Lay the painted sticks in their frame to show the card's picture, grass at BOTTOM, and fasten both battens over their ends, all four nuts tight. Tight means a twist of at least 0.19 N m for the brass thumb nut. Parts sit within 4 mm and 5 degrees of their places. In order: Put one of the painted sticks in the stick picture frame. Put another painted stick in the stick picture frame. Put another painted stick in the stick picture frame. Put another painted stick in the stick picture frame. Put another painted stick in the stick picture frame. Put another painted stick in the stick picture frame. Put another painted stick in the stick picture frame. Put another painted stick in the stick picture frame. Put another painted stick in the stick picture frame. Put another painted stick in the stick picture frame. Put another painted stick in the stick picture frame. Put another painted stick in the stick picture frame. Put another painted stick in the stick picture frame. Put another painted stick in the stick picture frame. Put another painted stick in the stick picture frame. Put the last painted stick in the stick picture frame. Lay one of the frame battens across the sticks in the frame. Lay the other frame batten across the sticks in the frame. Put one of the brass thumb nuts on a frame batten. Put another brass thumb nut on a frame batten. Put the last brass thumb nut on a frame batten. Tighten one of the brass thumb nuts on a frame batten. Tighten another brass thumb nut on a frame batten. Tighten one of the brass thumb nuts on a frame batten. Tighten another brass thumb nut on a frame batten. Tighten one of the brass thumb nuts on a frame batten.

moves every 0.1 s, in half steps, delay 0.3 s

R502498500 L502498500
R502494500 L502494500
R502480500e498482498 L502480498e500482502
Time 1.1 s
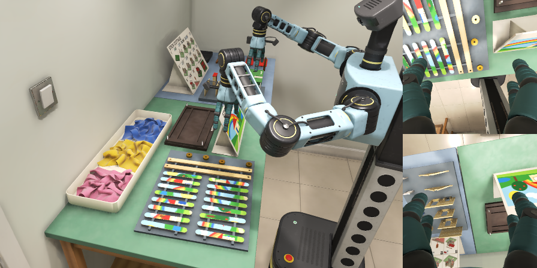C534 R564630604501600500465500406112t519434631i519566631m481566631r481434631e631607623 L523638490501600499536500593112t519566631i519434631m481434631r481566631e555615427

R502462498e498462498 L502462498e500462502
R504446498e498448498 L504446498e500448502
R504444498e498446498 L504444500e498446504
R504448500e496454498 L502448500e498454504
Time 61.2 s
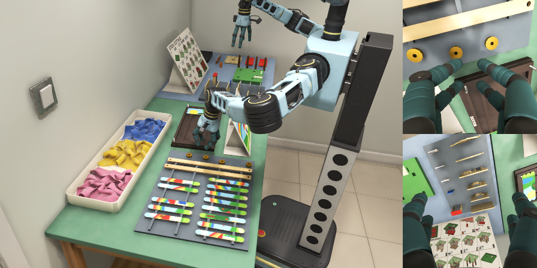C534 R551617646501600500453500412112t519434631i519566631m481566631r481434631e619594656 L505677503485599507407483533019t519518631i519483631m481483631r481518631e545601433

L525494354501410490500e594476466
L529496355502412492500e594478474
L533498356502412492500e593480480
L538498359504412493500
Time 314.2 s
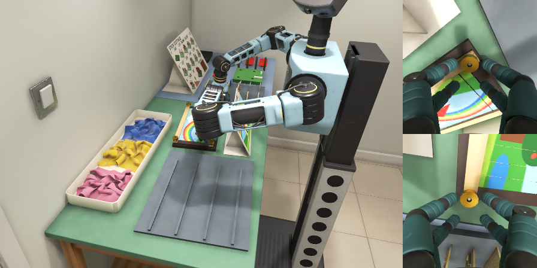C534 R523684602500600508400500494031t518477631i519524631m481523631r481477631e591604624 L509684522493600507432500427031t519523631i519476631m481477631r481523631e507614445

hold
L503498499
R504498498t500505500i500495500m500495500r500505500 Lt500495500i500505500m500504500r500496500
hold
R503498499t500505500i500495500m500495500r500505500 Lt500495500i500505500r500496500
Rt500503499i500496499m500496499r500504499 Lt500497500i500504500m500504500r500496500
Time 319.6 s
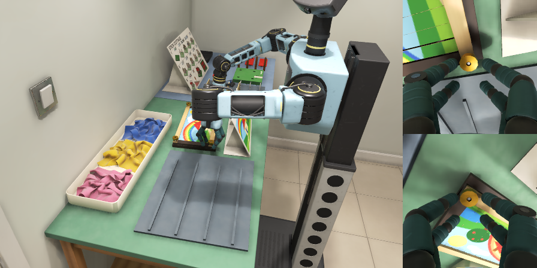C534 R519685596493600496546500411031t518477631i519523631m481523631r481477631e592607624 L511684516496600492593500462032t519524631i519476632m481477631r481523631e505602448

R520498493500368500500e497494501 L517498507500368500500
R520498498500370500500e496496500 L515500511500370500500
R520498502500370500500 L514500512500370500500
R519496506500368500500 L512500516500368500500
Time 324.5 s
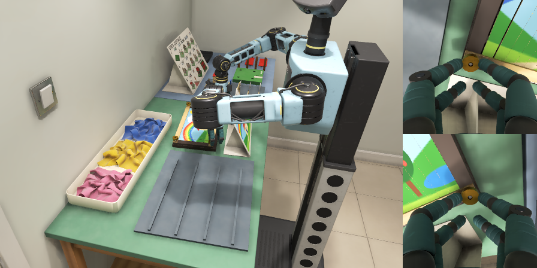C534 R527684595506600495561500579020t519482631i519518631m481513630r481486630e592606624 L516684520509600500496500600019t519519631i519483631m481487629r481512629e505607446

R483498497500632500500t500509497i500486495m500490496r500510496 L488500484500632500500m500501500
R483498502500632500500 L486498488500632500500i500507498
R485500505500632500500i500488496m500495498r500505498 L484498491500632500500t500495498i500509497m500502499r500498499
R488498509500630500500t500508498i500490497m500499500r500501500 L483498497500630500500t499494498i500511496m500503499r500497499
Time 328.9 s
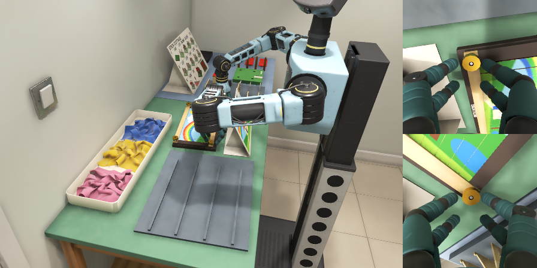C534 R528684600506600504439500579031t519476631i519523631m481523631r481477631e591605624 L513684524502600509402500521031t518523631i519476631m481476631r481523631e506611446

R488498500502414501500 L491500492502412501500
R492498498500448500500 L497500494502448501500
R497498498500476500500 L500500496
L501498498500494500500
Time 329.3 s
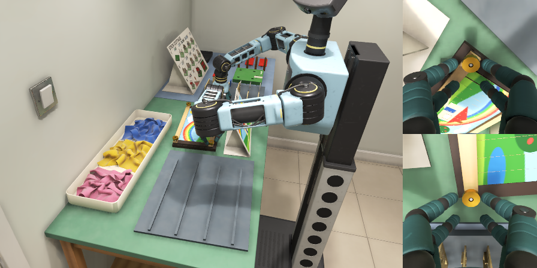C534 R524684602501600508401500512031t519476631i519523631m481523631r481477631e591605624 L510684523495600508416500445031t518523631i519476631m481476631r481523631e506613445

hold
hold
L499500497
Rt500505500i500495500m500495500r500505500 L498500496t500496500i500506500m500505500r500495500
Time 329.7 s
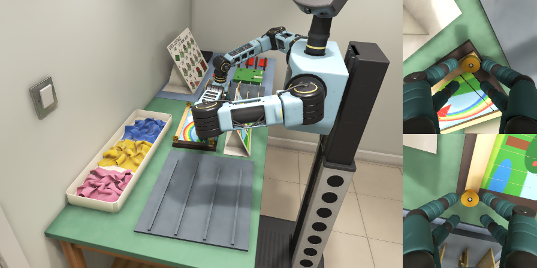C534 R523684602499600508401500489031t519476631i519523631m481523631r481477631e591605624 L509684522493600507431500427031t518523631i519476631m481476631r481523631e506613445

hold
Rt500505500i500495500r500505500 L499500497r500495500
Rt500503499i500496499m500496499r500505499 Lt501500500i500502499m500501500r500498500
Rt500507497i500488496m500489496r500512496 Lt500493498i500513495m500511496r500488496
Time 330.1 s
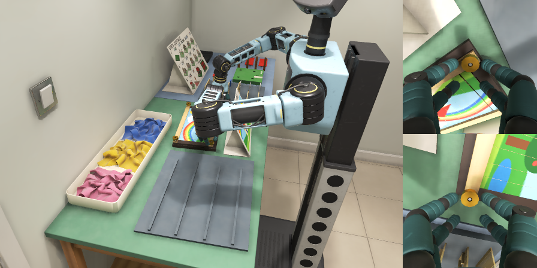C534 R523684602499600508401500489027t519479631i519522631m481521631r481478631e591605624 L509684522493600507431500427027t518522631i519478631m481478631r481522631e506613445

Rt500512496i500481493m500482493r500518493 Lt500486495i500524490m500522491r500478491
R504498498500504500500t500510496i500482493m500485494 L501500498500504500500t500483493i500528487m500525488r500475488
R506496497500524500500t500510497r500509496e496494500 L504498500500526500500t500486494i500525489m500516492r500484492
R511496497500552500500t500508498i500486495m500498500r500502499 L508498502500554500500t500487495i500522490m500509496r500491496
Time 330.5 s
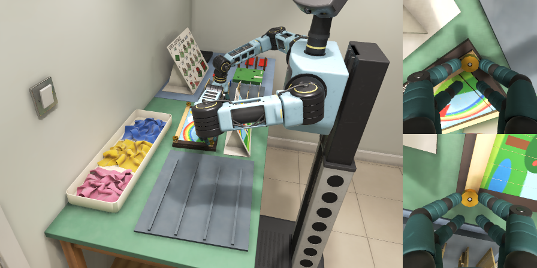C534 R523684602499600508401500489020t519483630i519518631m481514629r481487630e591605624 L509684522493600507431500427021t519519630i519482631m481485630r481515630e506613445

R515496495500586500500t500506498i500488496m500500501r500500501 L511498504500588500500t500489497i500519493m500505499r500494498
R518496492500610500500t500505499i500490497m500502501r500498501 L517500503500612500500t500491497i500517493m500504499r500496498
R520498489500624500500t500504499i500492497m500503501r500497501 L520500502500626500500t500492498i500516494m500502499r500498499
R518498485500628500500t500502500i500494498m500505502r500495502 L520500498500632500500t500493498i500514495m500501500r500499500
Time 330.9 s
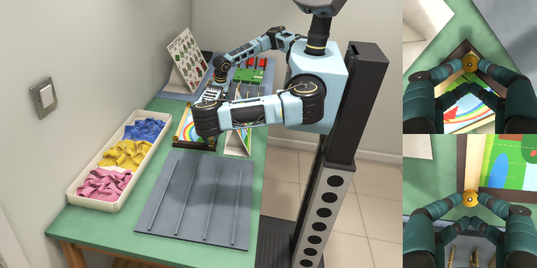C534 R524684602501600508400500510018t519483630i519518631m481507627r481494627e591605624 L510684523495600508417500444018t519517630i519483631m481494626r481505627e506613445

R516498484500630500500t500501500i500495499m500505502r500495502 L520500493502632501500t500494498i500512496m500499500r500501500
R513498482500630500500t500499500i500495499m500505502r500495502 L519500490502632501500t500495499i500511497m500498501r500502501
R509498480500630500500i500496499m500504501r500496501e496496500 L518500485500632500500i500510497m500498501r500502501
R504498477500630500500m500504501r500496501e496498500 L514500483500634500500t500496499i500509497m500498501r500502501
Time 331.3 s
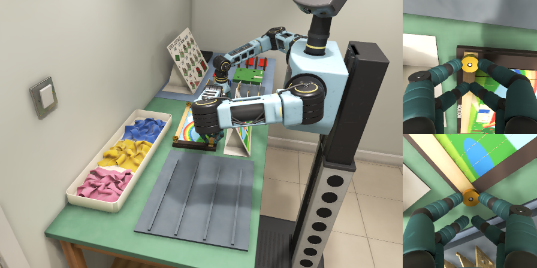C534 R527684600506600505436500576020t519483631i519519631m481510629r481490629e591605624 L513684524502600509402500519019t519517630i519482631m481493627r481507627e506611446

R499498478500630500500t500501500e496498500 L511500481500634500500m500498501r500502501
R497498477500630500500t500504499i500493498m500498499r500502499 L507500479500634500500i500508498m500498501r500502501
R493498480500628500500t500505498i500490497m500495498r500505498 L506498478500632500500i500507498m500498501r500502501
R489498482500628500500m500494498r500506498 L501498478500632500500
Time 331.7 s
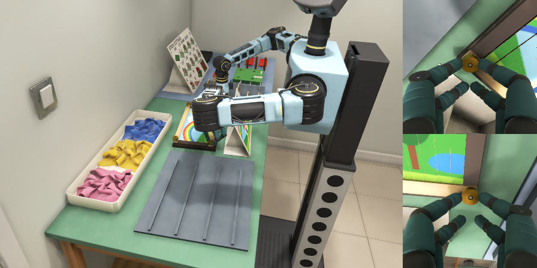C534 R528684597507600499512500599021t519482631i519519631m481515630r481486630e591605624 L515684522508600505448500585019t519518631i519483631m481491628r481508628e506609446

R487498486500630500500t500505499 L496500479500632500500t500496499m500498500r500502500
R485498489500630500500m500498500r500502500 L493500480500634500500
R483498493499630502500t500505499i500492497 L489500482500634500500i500506498e498480511
R483498497500630500500t500504499i500494498m500501501r500499501 L487500486500632500500i500507498m500501500r500499500e498480511
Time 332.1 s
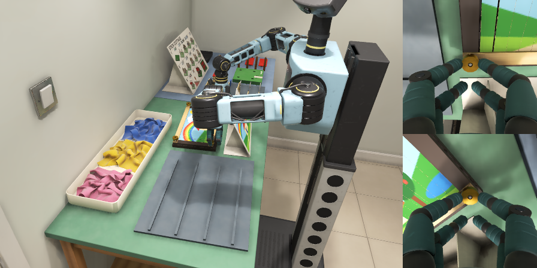C534 R526684594505600494581500559019t519483630i519518631m481511629r481489629e591606624 L516684519508600497529500596020t519518631i519483631m481489629r481510629e505607446

R484498500500630500500t500503499i500496499m500503501r500497501 L484500491500632500500t499494498i500509497m500502499r500497499
R484498504500630500500i500497499m500504501r500496501 L483498493500630500500i500510497m500503499
R486498508502630501500t500503499i500498499m500504501r500496501e496496500 L484498495500612500500t499494498m500503499r500497499
R490498510502626501500t500503499i500499500m500504501 L489498496500588500500
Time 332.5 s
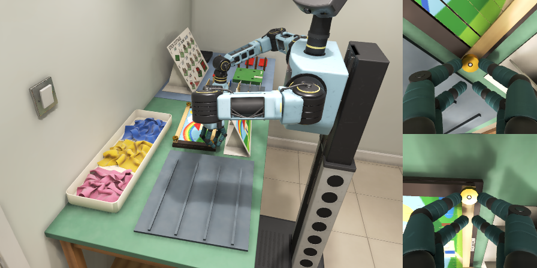C534 R522684593499600492598500481020t519482631i519517631m481510629r481490629e592607624 L514684516504600492590500543020t519518631i519483631m481488629r481511629e505604448

R492498509500610500500i500498499m500501500 L495498497500552500500
R497500510500586500500t500505499i500496499m500499500r500501500 L499498497500524500500t500496499i500507498m500500501r500501500
R500500504500552500500t500507498i500494498m500496499r500504499 Lt500499500i500503499m500499500r500501500
R502498501500524500500i500494498m500495498 Lt500501500i500499500m500498500r500502500
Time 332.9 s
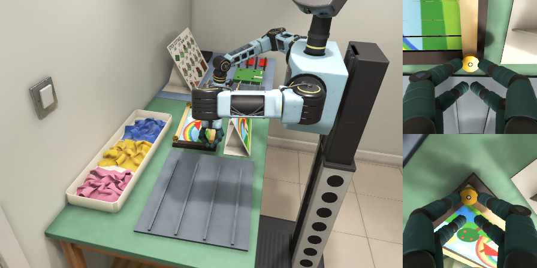C534 R519684595493600496555500417021t518481631i519518631m481514630r481487630e592606624 L511684516498600491598500478019t518518630i519483631m481491628r481508628e505602448

Rm500497499 Lt500503500i500497500m500496500r500503500
Rt500506499i500496499m500499500r500501500 Lt500505500i500495500m500495501r500505501
Rt500505499i500497499m500502501r500499500
Rm500503501r500498501 Lt500502500m500494501r500508501
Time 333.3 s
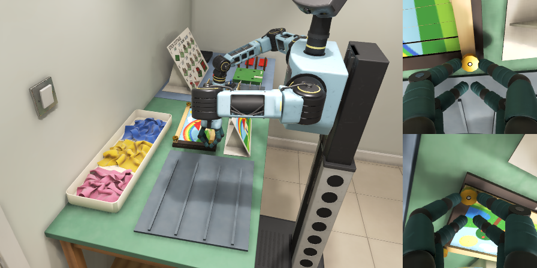C534 R519684597493600498527500404020t518481631i519517631m481511629r481489629e592607624 L511684516497600491596500472021t518519631i519481631m481490628r481509628e505602448

Rt500504499i500498500m500503501r500497501 L501500498m500492501r500508501
Rt500503499i500499500 L501500498500496500500m500492502r500508502
Rt500501500m500499500r500500499 L505500496500472500500r500506502
R502500497502496501500t500499500i500501500m500499500 L509498496500444500500t500501500m500496501
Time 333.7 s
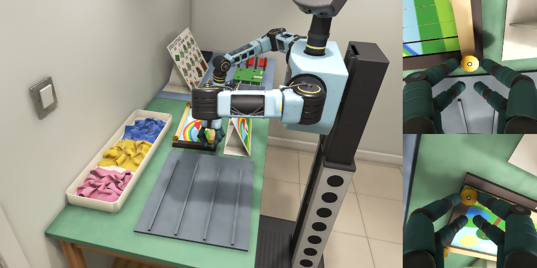C534 R519684597493600498526500404020t518481631i519517631m481512629r481489630e592607624 L511684516498600491596500473030t518523631i519477631m481485629r481515629e505602448

R504498493502474501500t500497500i500503500m500502500r500498500 L515498497502408501500r500503501
R506498490500446500500t500495500i500505500m500505500r500495500 L518500501500382500500
R508498486500414500500t500495499m500509500r500490501 L520500505500366500500m500499500
R510498487500390500500i500504500m500508501r500491501 L520498509500362500500
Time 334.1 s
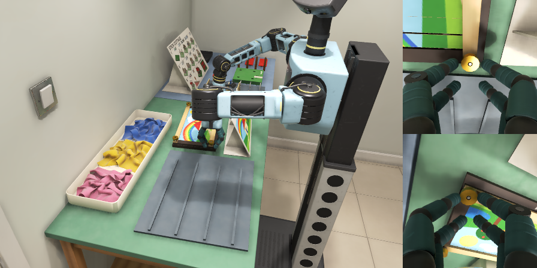C534 R519684597492600498528500404022t518480632i519518631m481513630r481488629e592607624 L512684516500600491600500495030t518523631i519477631m481478631r481522631e505603448

R513498485500374500500t501500500i500502500m500506501r500493501 L516498512500360500500
R517496487500370500500m500504501r500496501 L514498512500360500500
R519498490500370500500 L510498515500360500500
R521498496500370500500t500501500e496494500 L506498517500362500500e500506496
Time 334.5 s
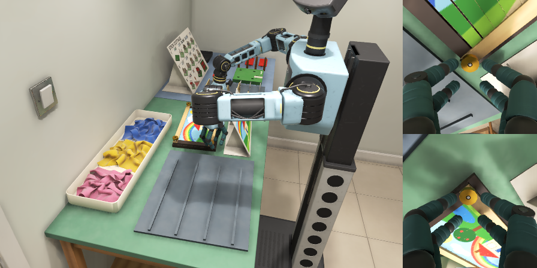C534 R520684594495600494575500433032t518475631i519523631m481520630r481480630e592607624 L515684517506600493571500570031t518524631i519477631m481477631r481523631e505605447

R521498500500370500500e497494501 L501500519500362500500
R520498502500368500500r500499500e497494501 L497500517500360500500
R519498506500368500500e496498500 L491500516500360500500
R518498508500368500500e496496500 L489498512500364500500
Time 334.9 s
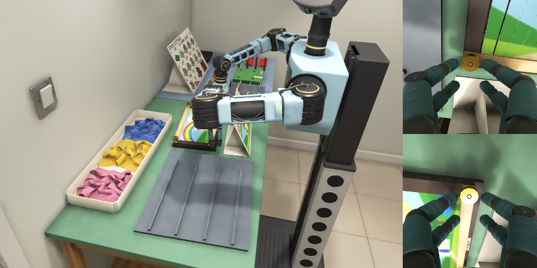C534 R524684593501600492600500509031t519476631i519523631m481523631r481477631e592607624 L516684520509600501491500600031t518524631i519477631m481477631r481523631e505608446

R515498511500370500500 L486498508500382500500
R511498513500370500500 L488500505502408501500
R506498517500370500500 L495500501502444501500
R503498518500370500500
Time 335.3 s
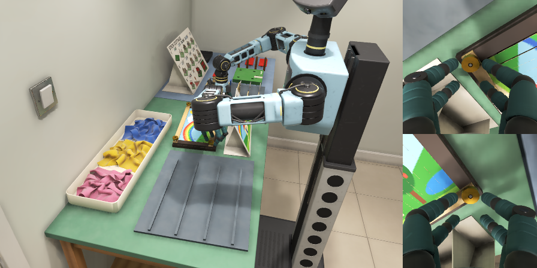C534 R527684594506600495560500580031t519476631i519523631m481523631r481476631e591606624 L514684523506600507419501558031t518524631i519477631m481477631r481523631e506609446

R499498518500370500500
R494500518500370500500
R491500516500370500500
R488500514502372501500
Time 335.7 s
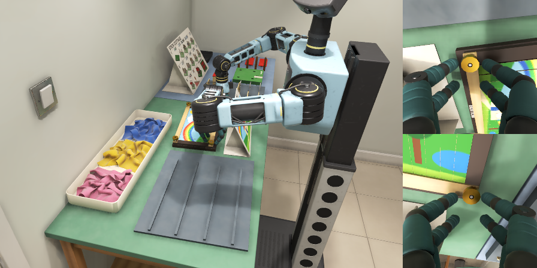C534 R528684598508600501482501598031t519476631i519523631m481523631r481476631e591605624 L513684524503600509404500528031t518524631i519477631m481477631r481523631e506610445

R489500507502390501500e497494501
R491500504500414500500e497494501
R495498501500448500500e496496500
R498498499500476500500
